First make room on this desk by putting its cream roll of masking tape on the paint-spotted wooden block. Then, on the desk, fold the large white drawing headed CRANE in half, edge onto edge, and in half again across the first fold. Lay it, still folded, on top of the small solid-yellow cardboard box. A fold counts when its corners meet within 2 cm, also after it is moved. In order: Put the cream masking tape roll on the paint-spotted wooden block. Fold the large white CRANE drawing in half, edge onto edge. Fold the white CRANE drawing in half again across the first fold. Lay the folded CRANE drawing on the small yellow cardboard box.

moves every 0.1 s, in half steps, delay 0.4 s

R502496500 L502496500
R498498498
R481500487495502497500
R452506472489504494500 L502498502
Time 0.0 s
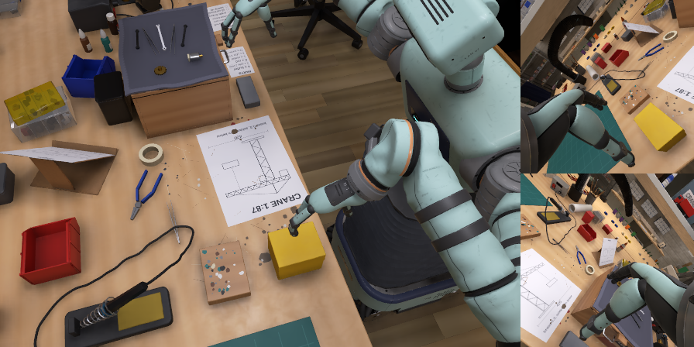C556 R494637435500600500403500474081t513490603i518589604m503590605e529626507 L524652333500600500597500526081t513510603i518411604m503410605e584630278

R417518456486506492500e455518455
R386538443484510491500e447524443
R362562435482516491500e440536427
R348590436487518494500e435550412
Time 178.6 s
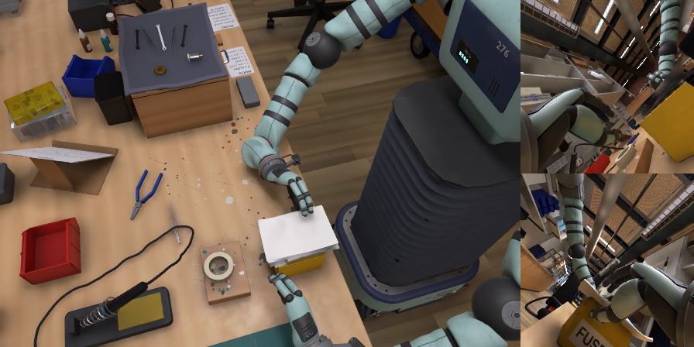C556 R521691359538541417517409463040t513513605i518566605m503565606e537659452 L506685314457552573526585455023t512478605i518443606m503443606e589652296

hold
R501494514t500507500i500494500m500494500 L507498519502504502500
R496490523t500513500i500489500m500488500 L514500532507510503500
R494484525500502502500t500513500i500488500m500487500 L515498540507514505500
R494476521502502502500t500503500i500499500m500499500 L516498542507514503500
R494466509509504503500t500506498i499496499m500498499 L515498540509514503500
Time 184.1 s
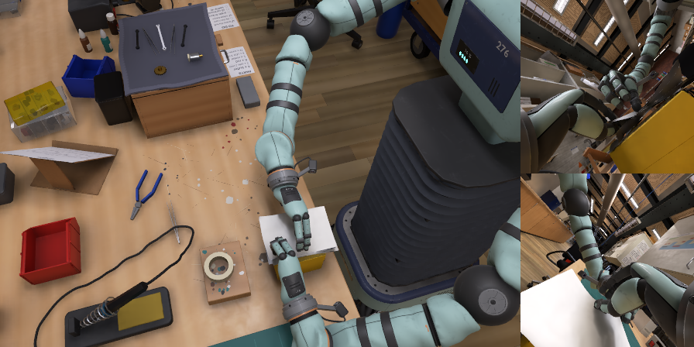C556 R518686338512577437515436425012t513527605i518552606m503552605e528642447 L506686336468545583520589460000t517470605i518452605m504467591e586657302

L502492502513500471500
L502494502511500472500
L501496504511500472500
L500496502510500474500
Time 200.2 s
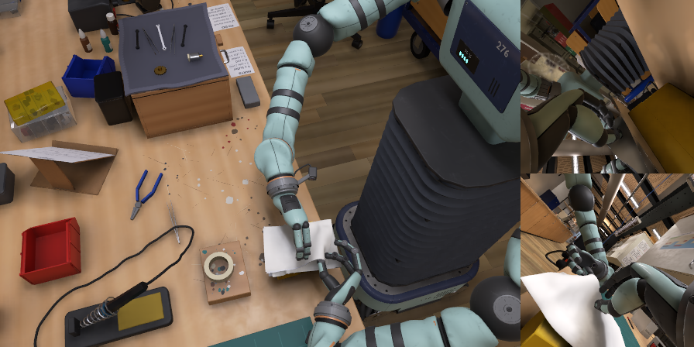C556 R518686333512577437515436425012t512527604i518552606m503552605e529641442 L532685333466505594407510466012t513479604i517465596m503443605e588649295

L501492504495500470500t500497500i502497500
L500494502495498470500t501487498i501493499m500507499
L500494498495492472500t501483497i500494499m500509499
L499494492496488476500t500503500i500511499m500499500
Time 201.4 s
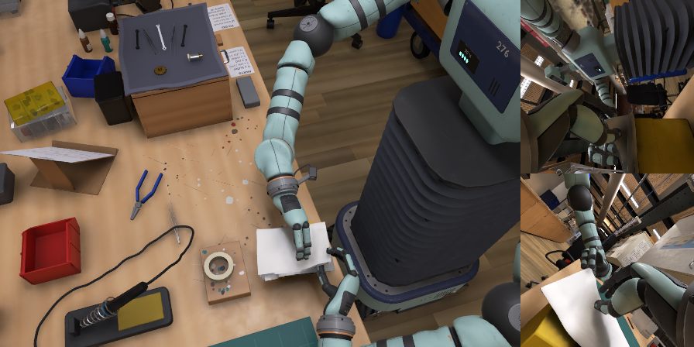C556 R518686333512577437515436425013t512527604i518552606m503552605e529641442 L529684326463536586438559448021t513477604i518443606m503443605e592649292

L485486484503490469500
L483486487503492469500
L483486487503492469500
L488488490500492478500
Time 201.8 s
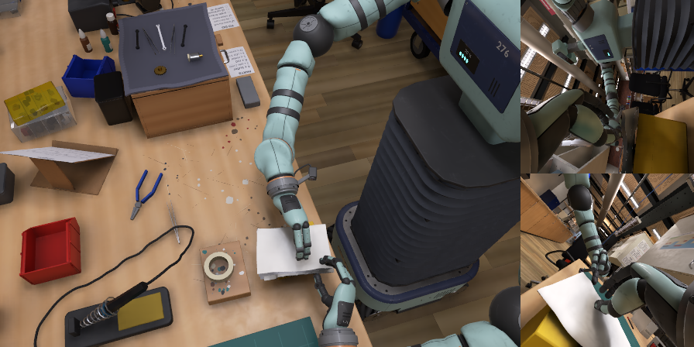C556 R518686333512577437515436425013t512527604i518552606m503552605e529641442 L526683320463545581459571443022t513477604i518443606m503443605e593648291

L496492499500496490500
L502496502
hold
hold
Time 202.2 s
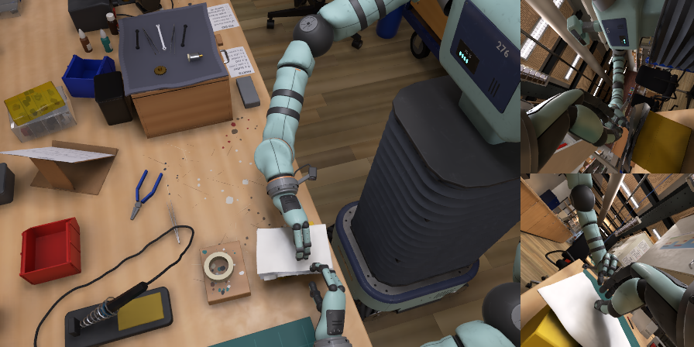C556 R518686333512577437515436425013t512527604i518552606m503552605e529641442 L522681317468551580479578442022t513477604i518443606m503443605e590647292

hold
Le490488500
Le487478496
L503494504e486476499
Le484478501
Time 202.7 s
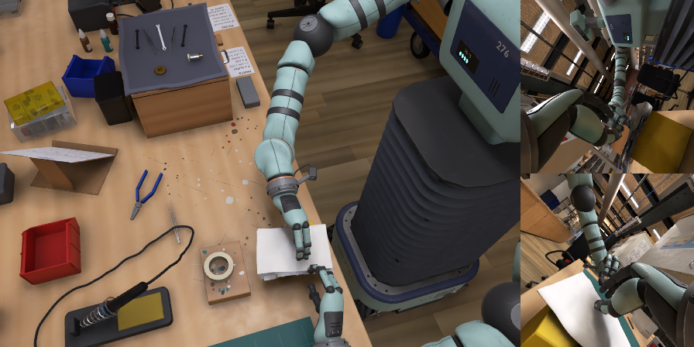C556 R518686333512577437515436425013t512527604i518552606m503552605e529641442 L522681317469551580480579442022t513477604i518443606m503443605e590647292

R503498504 L509496503500494498500
R503502504 L521498504503482495500
R505502503 L533496504507472493500
R508498509 L537494503508466490500
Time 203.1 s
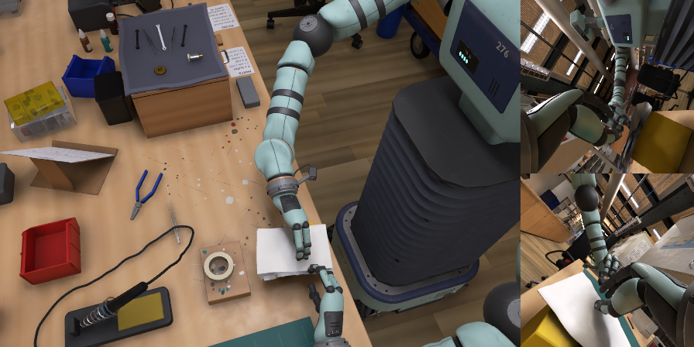C556 R518686333512577437515436425013t512527604i518552606m503552605e529641442 L522681317469551580480579442022t513477604i518443606m503443605e588641290

R506496513 L537494503508466488500
R507496515 L536496506506466489500
R507496515 L536496506508466490500
R507496515 L535496504508466490500
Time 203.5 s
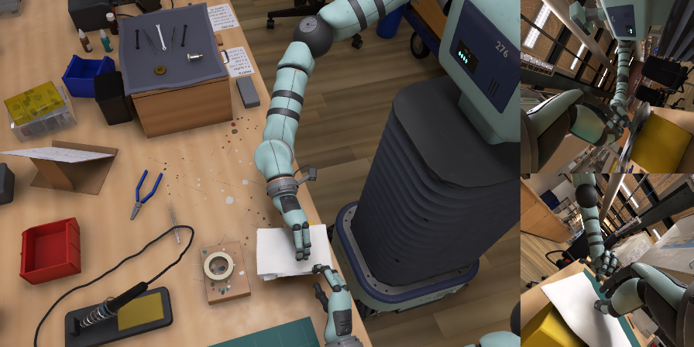C556 R518687333512577437515436425013t512527604i518552606m503552605e529642443 L527681317459550576492581442022t513477604i518443606m503443605e603639282

R504496511 L536498506508468490500
R503494506 L534498508508468490500
R503488504 L531498513507466493500
R503476504 L526500520507466495500e546492498
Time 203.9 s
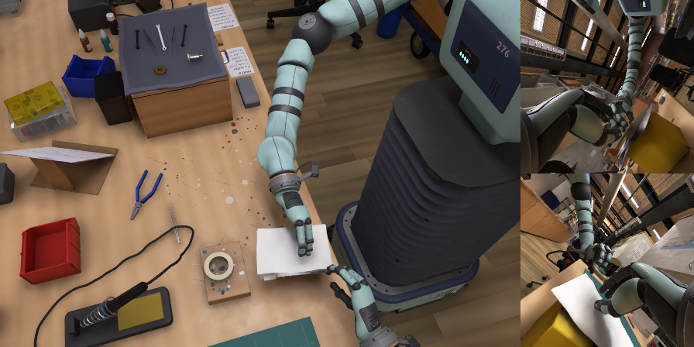C556 R519687336512577437515436425013t512527604i518552606m503552605e529642446 L534681317444550566514584448022t513478604i518443606m503443605e620635276

R503470508498502500500 L521500525505466495500e541506503
R505474515496504499500 L513500526504464497500e544522508
R510480521491506497500 L509500527504464501500
R513488526487510498500 L503500526504464501500
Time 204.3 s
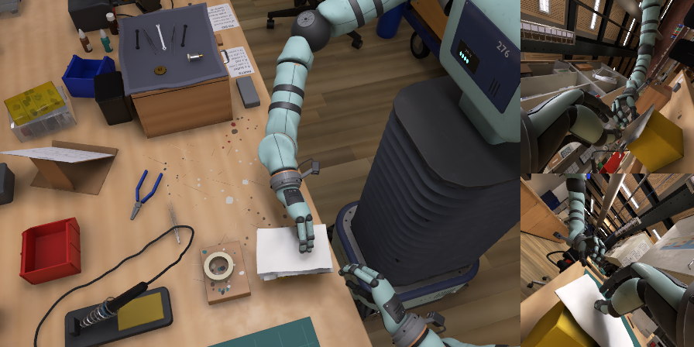C556 R520685337512577437515436425013t512527604i518552606m503552605e528641448 L540682319432551553532585459022t513478604i518443606m503443605e632633275

R514496532486514499500 L501500526502464502500
R514498532483516497500 L501500526502464502500
R511498526487512498500 L499500527502464502500
R507498515494506499500 L499500527502464500500
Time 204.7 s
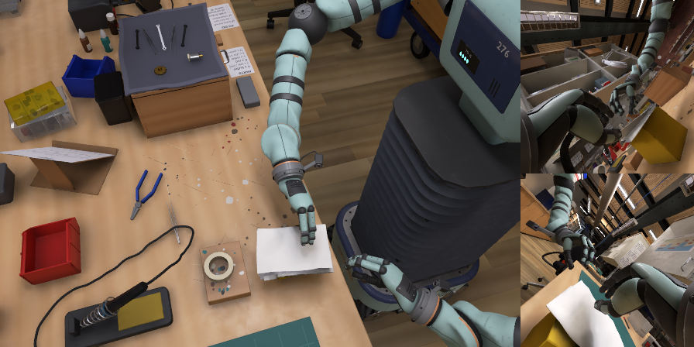C556 R521680340510574433511433427013t512527604i518552606m503552605e528644455 L542682323421551535543586472022t513478604i518443606m503443605e642640278

L498500525502464500500
L498502525502464502500e526582587
L497502527502464502500
L497502527502464500500
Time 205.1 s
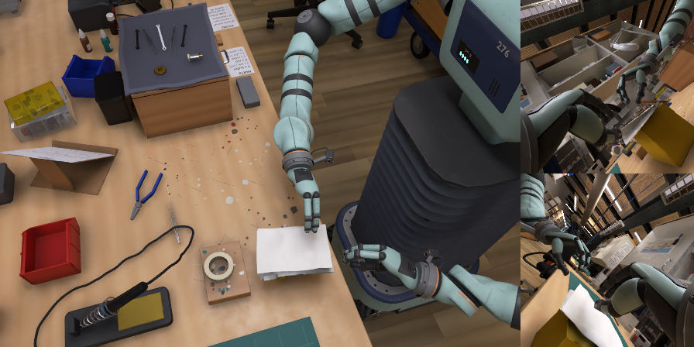C556 R523680346504567426504426433013t512527604i518552606m503552605e532653463 L541683328414550513548586486022t513478604i518443606m503443605e653658290

L497500527502464500500
L497500527502464500500
L496500525502464500500
L498500523502468500500
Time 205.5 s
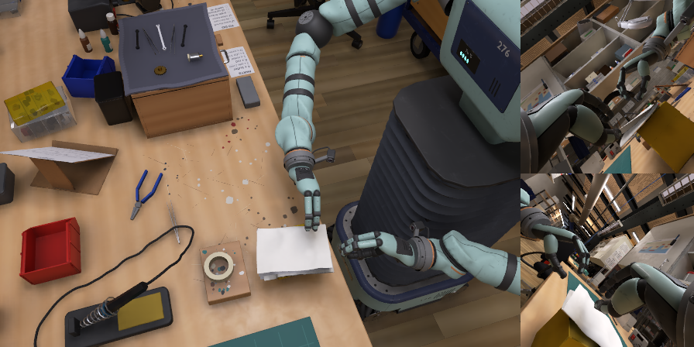C556 R523680345504567426503426433013t512527604i518552606m503552605e532653463 L541684333414550491550587502022t513478604i518443606m503443605e657675310

L499498518502478500500
L500498510500490500500
hold
hold
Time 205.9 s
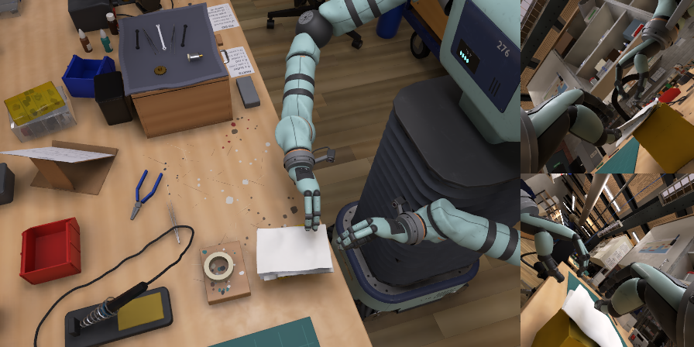C556 R523680346504567426503426433013t512527604i518552606m503552605e532653463 L540685337419551469548586517022t513478604i518443606m503443605e656685331

hold
hold
hold
L500498498
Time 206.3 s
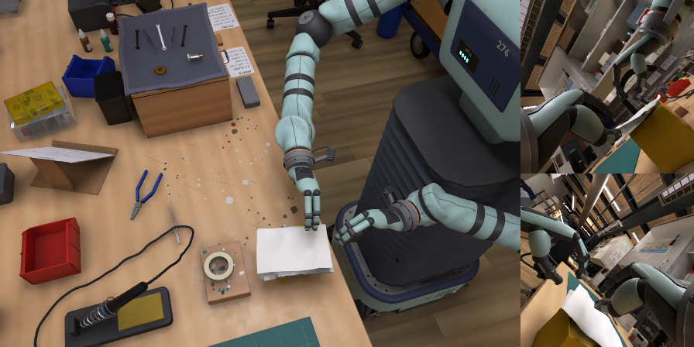C556 R523680346504567426503426433013t512527604i518552606m503552605e532653463 L540685339422551464546586521022t513478604i518443606m503443605e655686335

hold
hold
hold
R501498496t501495500i500505499m500505500 L497498492500498502500
R500500490t501491500i500509499m500509500 L491498483
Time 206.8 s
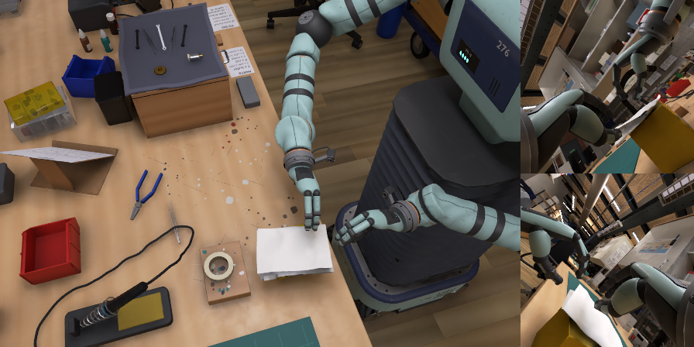C556 R523680346504567426503426433013t512527604i518552606m503552605e532653463 L539685338422551464546586521022t513478604i518443606m503443605e655686335

R500502488i500508500 L486500480
R502502487t500495500 L486500480500500502500
R503504491 L485498482
R501506494 L483496485
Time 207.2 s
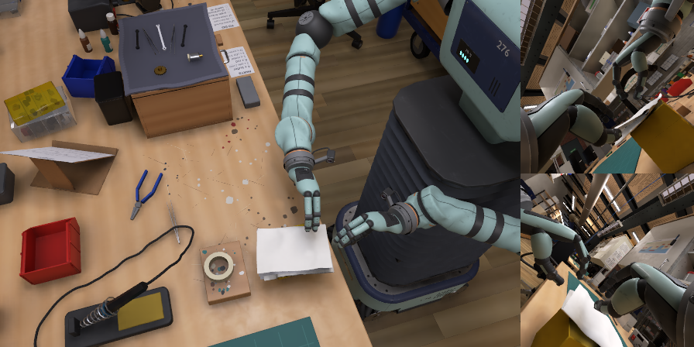C556 R523681345504567426503426433020t513523604i518556605m503556605e533653462 L538685336422550463546586521022t513478604i518443606m503443605e654686334

R502508498 L482498489
R502510500 L480498489
R500510502 L480496491
R500510502 L482496493
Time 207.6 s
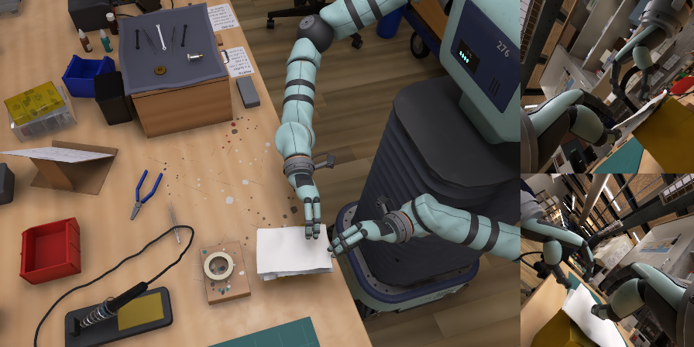C556 R523682342504567426503426433030t513518604i518561606m503561605e533654459 L534686332421550463545587521022t513478604i518443606m503443605e650686331

L489496496
hold
hold
hold
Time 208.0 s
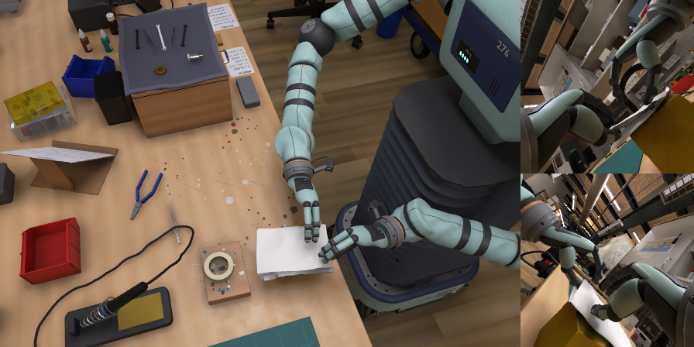C556 R523685342504567426503426433030t513518604i518561606m503561605e534656459 L530686330421550463545587521022t513478604i518443606m503443605e646687329

Li501503500m500504500
Li501507498m500507497
Li501507498
Li500507498m500507497
Li499507497m500506496
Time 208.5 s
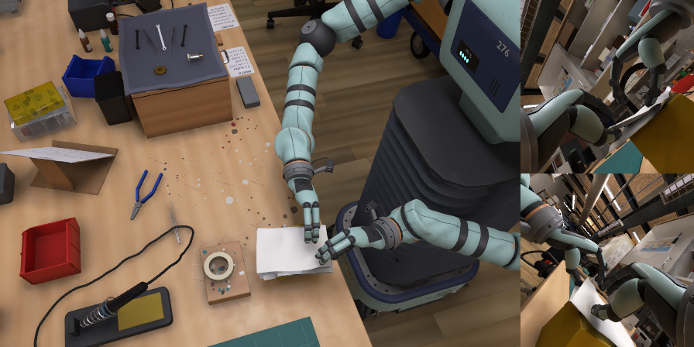C556 R523685342504567426503426433030t513518604i518561606m503561605e535656458 L529686330421550463545587521021t513478604i518444606m503444605e646687329

Li499507497m501506496
Li499507497m501506496
Li499507497m501506496
Li499506497m500506496
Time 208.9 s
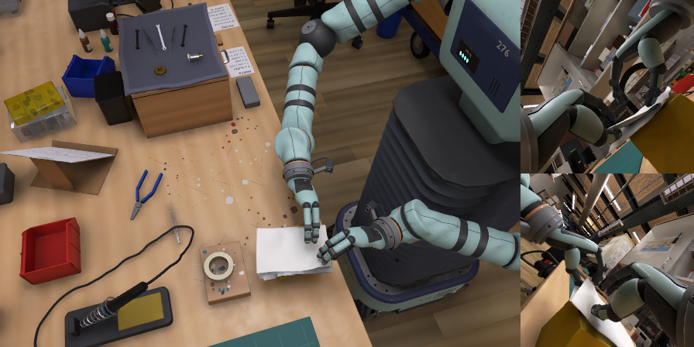C556 R523685342504567426503426433030t513518604i518561606m503561605e535656458 L529686330421550463545587521012t513478604i518453603m503452601e646687329

Li500506496m500506496
Li500506496m500505495
Lm500505495
Li499504497m500505495
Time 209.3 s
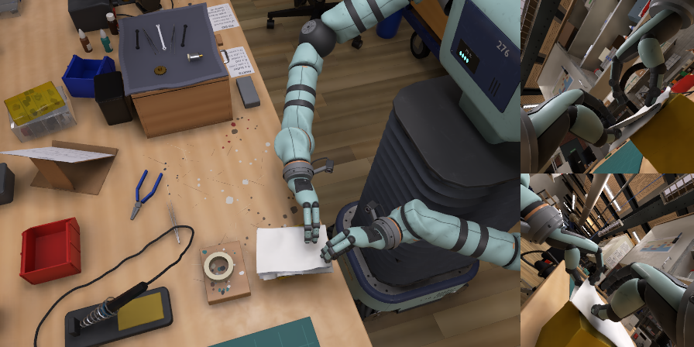C556 R523685342504567426503426433030t513518604i518561606m503561605e535656458 L529686330421550463545587521005t513478604i517461599m504460596e646687329

Lm500505495
hold
Li500501498
hold
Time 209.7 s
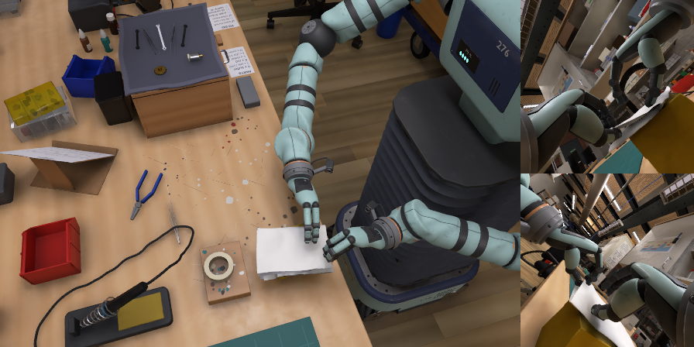C556 R523685342504567426503426433030t513518604i518561606m503561605e535656458 L529686330421550463545587521000t513478604i517467595m504466591e646687329

L502496500505500503500
L502494500518500509500
L504494499529500513500
L504494497531500515500
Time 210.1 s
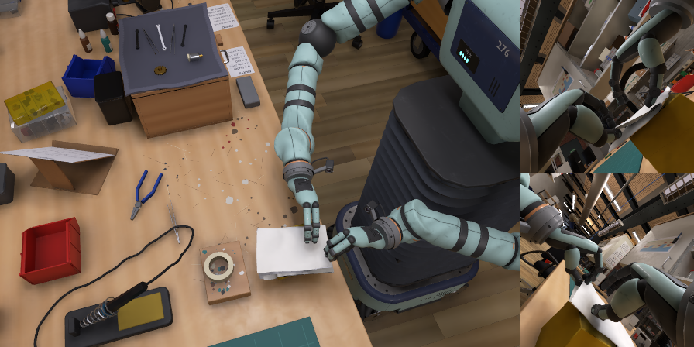C556 R523685342504567426503426433030t513518604i518561606m503561605e535656458 L529686330421550463545587521000t513478604i516469593m504469587e646687329

L504494497531500517500
L504494497533500516500
L504494497533500514500
L504494499533500514500
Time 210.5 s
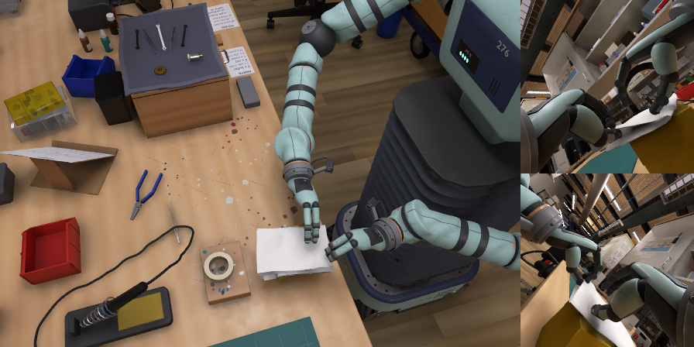C556 R523685342504567426503426433030t513518604i518561606m503561605e535656458 L529685329417549472538585537000t513478604i517469592m504469587e646687329

L504496499533498516500
L504496497531498517500
L502496500527500513500
hold
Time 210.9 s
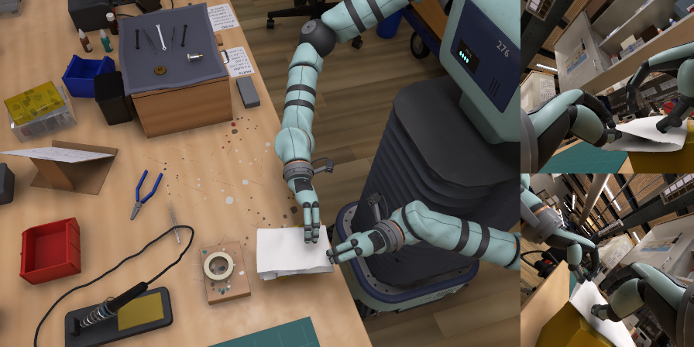C556 R523685342504567426503426433030t513518604i518561606m503561605e535656458 L530684329412544485528576558000t513478604i517469592m504469587e646687330

L502498502504500501500
hold
hold
L500496502487504496500i501475512m499480515
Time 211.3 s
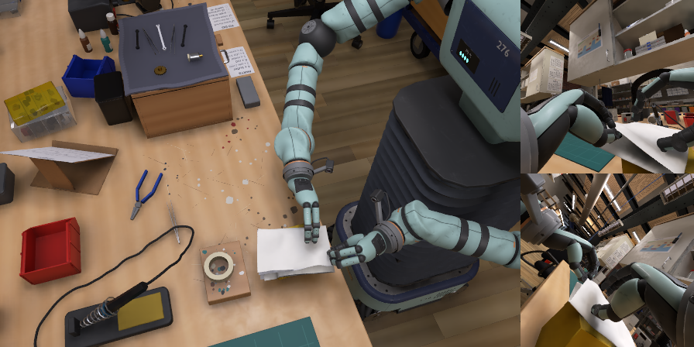C556 R523685342504567426503426433030t513518604i518561606m503561605e535656458 L530684329408538492521567571000t513478604i517469592m504469587e646687331

L499496504474508490500m499479515
L499498504470510489500i501478510m499481513
L501498504470510489500m500487507
L501498504470510489500m500493504
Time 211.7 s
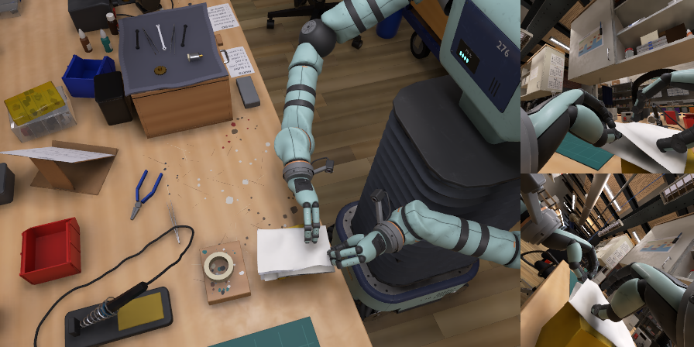C556 R523685342504567426503426433030t513518604i518561606m503561605e535656458 L530684329408539492523568569000t513478604i517465595m504466590e647687330

L499498504470508489500
L499498506470508489500
L499498506472510489500
L497496505474510490500
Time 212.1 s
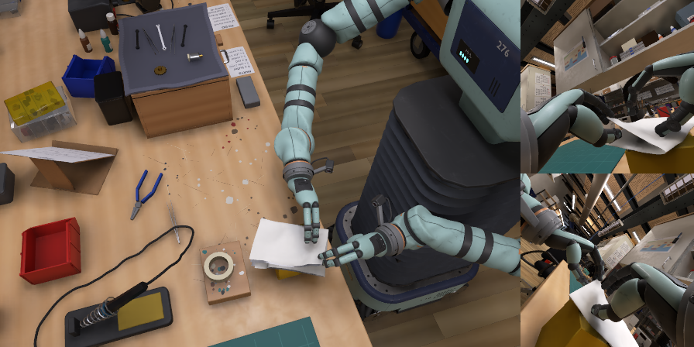C556 R523685342504567426503426433030t513518604i518561606m503561605e535656458 L529684330411544488533580550021t513478604i518444605m504445605e647685324

L494496503476510492500
L492498501479510494500
L492500499483510495500
L490498500485510497500
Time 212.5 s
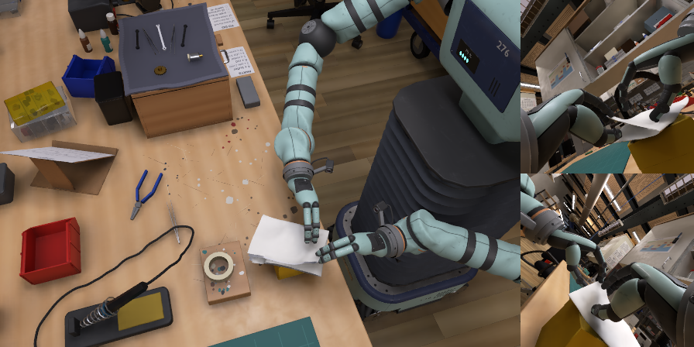C556 R523685342504567426503426433030t513518604i518561606m503561605e535656458 L529685330414548484543586529022t513478604i518443605m503444605e647683320

L490498500487508496500
L496498501491504497500
hold
hold
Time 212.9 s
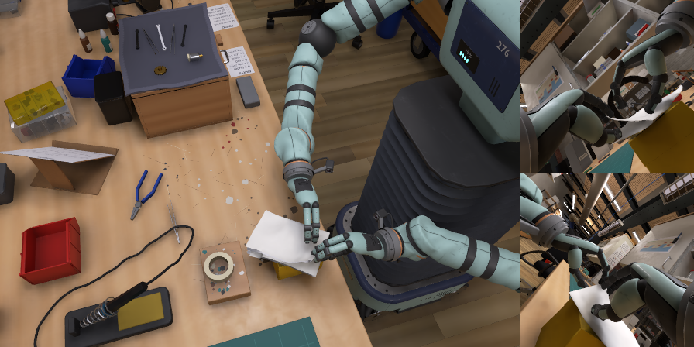C556 R523685342504567426503426433030t513518604i518561606m503561605e535656458 L527685330415550484548587513022t513478604i518443605m503444605e644681314

hold
hold
L501496504
hold
hold
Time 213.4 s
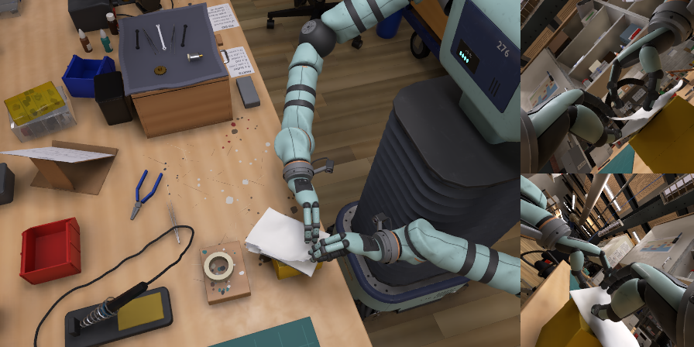C556 R523685342504567426503426433030t513518604i518561606m503561605e535656458 L526685330415550483549587509022t513478604i518443605m503444605e644680313

hold
L506498497504504499500
L511498494508508501500
L513498492509508503500
L513498492509506503500
L513498492508506501500
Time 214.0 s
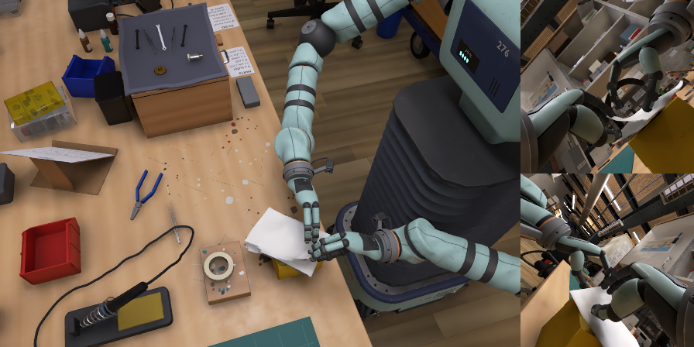C556 R523685342504567426503426433030t513518604i518561606m503561605e535656458 L526685330415550484549587510022t513478604i518443605m503444605e644680312

L513496492508506501500
L513496492508508501500
L513498494509508503500
L509498496506504501500
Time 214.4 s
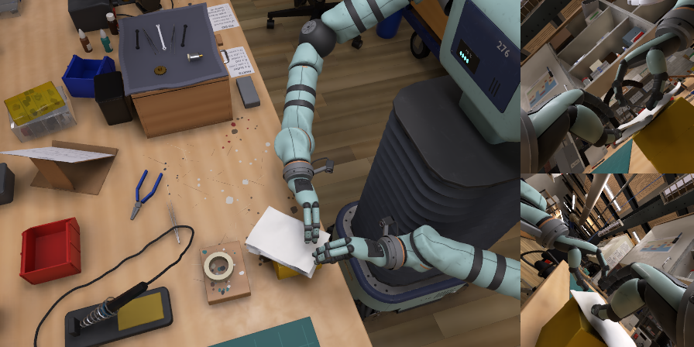C556 R523685342504567426503426433030t513518604i518561606m503561605e535656458 L528685329414550492549586513022t513478604i518443605m503444605e647677308

hold
hold
L491498504490502502500
L482500503482506501500
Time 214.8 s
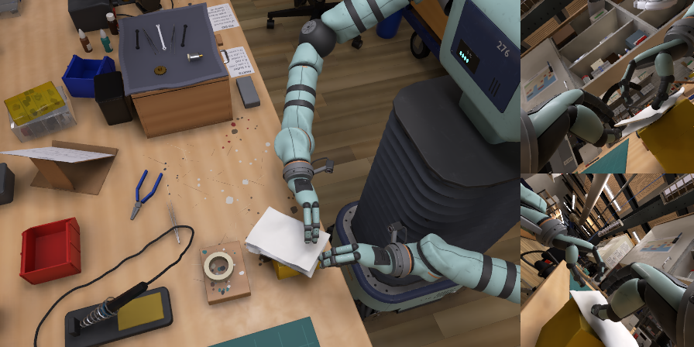C556 R523685342504567426503426433030t513518604i518561606m503561605e535656458 L531686327413550500549586516022t513478604i518443605m503444605e649675305

L480500504482508499500
L481498506484508499500
L481498506490504500500
L479498508496502501500
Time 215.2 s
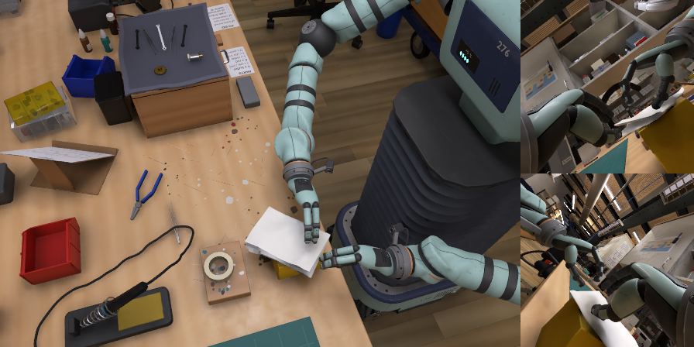C556 R523685342504567426503426433030t513518604i518561606m503561605e535656458 L529686327413549499549586512022t513478604i518443605m503444605e647675305

L479496508
L481494507
L483494507
L483494507
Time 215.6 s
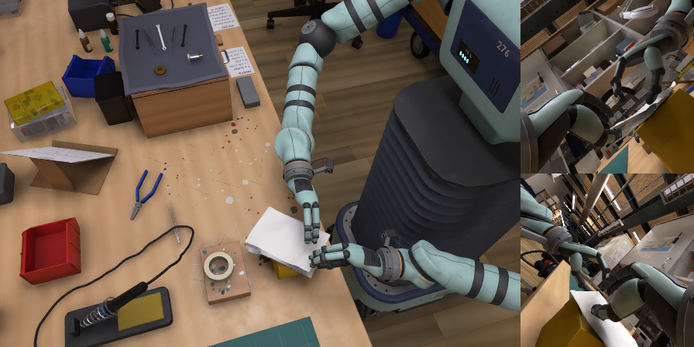C556 R523685342504567426503426433030t513518604i518561606m503561605e535656458 L525686328413549498549587501022t513478604i518443605m503444605e642675303

L491496506
hold
hold
Lt500495500m500504500
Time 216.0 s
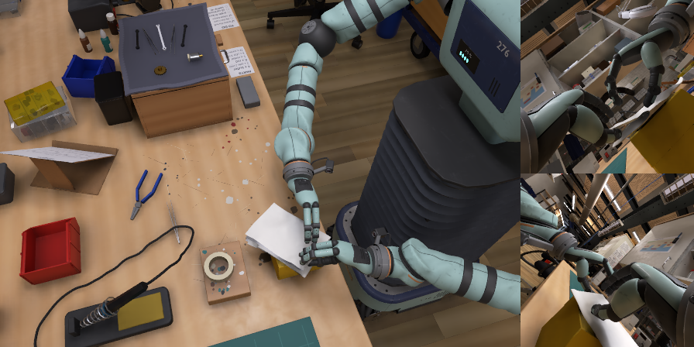C556 R523685342504567426503426433030t513518604i518561606m503561605e535656458 L520686329413549498549587501022t513478604i518443605m503444605e638676304

Lt500496501m500507497
Lt500495501m500507497
Lt501494500m500507497
Lm500506497
Lm500506497
